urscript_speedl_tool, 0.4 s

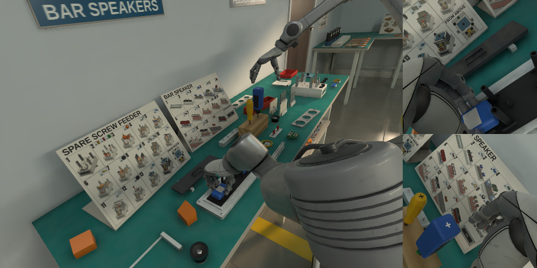R 284 310 1037, 0 100 0, -99 0 16, 104, tips 9 -10 133, 25 112 135, 7 113 135, -11 113 131. L 8 519 538, -1 100 1, 78 2 -63, 30, tips 15 -27 134, 25 -73 135, 7 -73 135, -11 -47 60. Base. Camera 565, -5 49 87, 99 11 0

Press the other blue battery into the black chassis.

speedl(in_tool([0.000, 0.000, 0.000, 0.00, 0.00, 0.00]), a=5) # right
rq_move(0) # right
set_thumb([0.000, 0.000, 0.000]) # right
set_index([0.000, 0.000, 0.000]) # right
set_middle([0.000, 0.000, 0.000]) # right
set_ring([0.000, 0.000, 0.000]) # right
speedl(in_tool([0.002, 0.000, 0.013, 0.00, 0.00, 0.00]), a=5) # left
rq_move(218) # left
set_thumb([0.000, -0.002, -0.003]) # left
set_index([0.000, 0.000, 0.000]) # left
set_middle([0.000, 0.000, 0.000]) # left
set_ring([0.000, 0.000, 0.000]) # left
set_base([0.000, 0.000, 0.000])
